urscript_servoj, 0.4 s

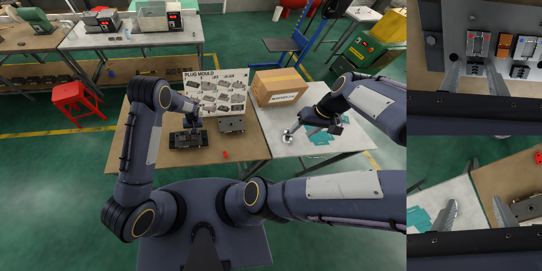R joints 18 -6 -12 109 -20 68 -9, 290 -428 318, 0 0 -100, 27 96 0, 58. L joints -28 66 -13 85 -10 38 31, 499 13 52, 0 0 -100, -1 100 0, 39. Torso joints 589. Base. Camera 39 -8 786, 50 -4 -86, -9 -100 0
servoj([0.3183, -0.1065, -0.2180, 1.8991, -0.3488, 1.1835, -0.1582]) # right
rq_move(121) # right
servoj([-0.4936, 1.1472, -0.2330, 1.4790, -0.1828, 0.6681, 0.5390]) # left
rq_move(164) # left
set_torso([0.589])
set_base([0.000, 0.000, 0.0000])

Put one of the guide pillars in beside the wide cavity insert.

servoj([-0.4983, 1.1307, -0.2330, 1.4841, -0.1823, 0.6792, 0.5389]) # left
rq_move(167) # left
set_base([0.000, 0.000, -0.0001])
